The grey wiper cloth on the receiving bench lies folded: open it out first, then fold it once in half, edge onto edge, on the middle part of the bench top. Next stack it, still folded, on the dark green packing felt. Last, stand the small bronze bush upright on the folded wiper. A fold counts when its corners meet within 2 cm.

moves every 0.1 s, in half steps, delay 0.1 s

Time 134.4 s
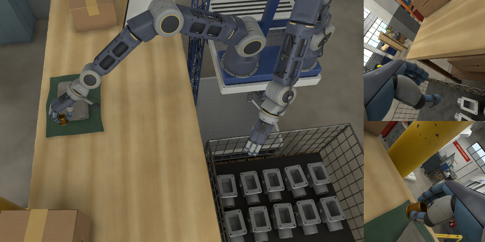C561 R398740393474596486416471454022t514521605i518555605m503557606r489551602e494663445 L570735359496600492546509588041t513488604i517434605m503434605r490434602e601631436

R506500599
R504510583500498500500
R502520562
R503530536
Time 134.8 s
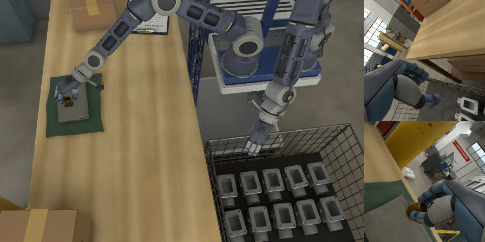C561 R398743410474596486417471453022t514521605i518555605m503557606r489551602e492663463 L570735359496600492546509588041t513488604i517434605m503434605r490434602e601631436

R502534516
R501522504
Rt499510498m501494498
hold
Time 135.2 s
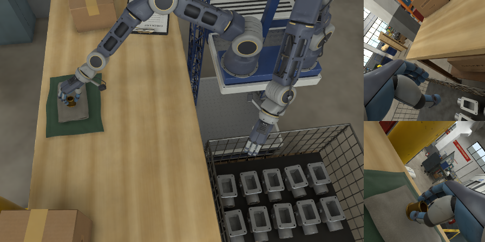C561 R398748412474596486416471453023t513521605i518555605m503557606r489551602e491666465 L570735359496600492546509588041t513488604i517434605m503434605r490434602e601631436

hold
R501500502504500492500
R498504501507500487500
R498506501509500485500
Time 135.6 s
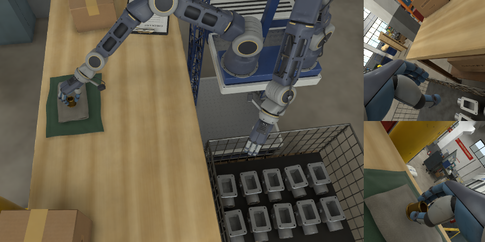C561 R398749412479597489415476453023t513521605i518555605m503557606r489551602e491666461 L570735359496600492546509588041t513488604i517434605m503434605r490434602e601631436

R500506503509502485500
R500506500507502489500
R500508500504500495500
R501506502
